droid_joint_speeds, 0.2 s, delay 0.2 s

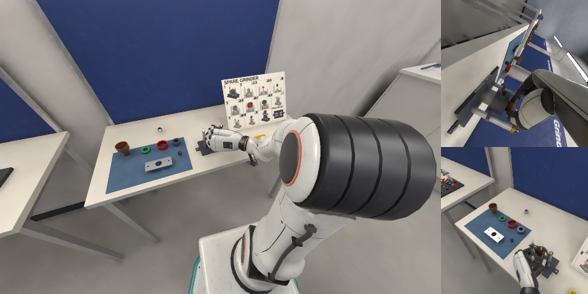R joints 24 -2 141 -56 -81 -19, 587 29 105, 97 10 -21, -11 99 0, 10, tips 22 44 176, 23 87 177, 9 65 89, -14 61 79, -32 60 72. Torso joints 364. Camera 19 136 592, 68 -17 -72, -25 -97 0

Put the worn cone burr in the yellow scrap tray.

[0.00, -0.06, 0.00, -0.03, 0.01, 0.06, 1.00, 0.000, 0.000, 0.000, 0.000, 0.000, 0.000, 0.000, 0.000, 0.000, 0.000, 0.000, 0.000, 0.000, 0.000, 0.000, 0.000]
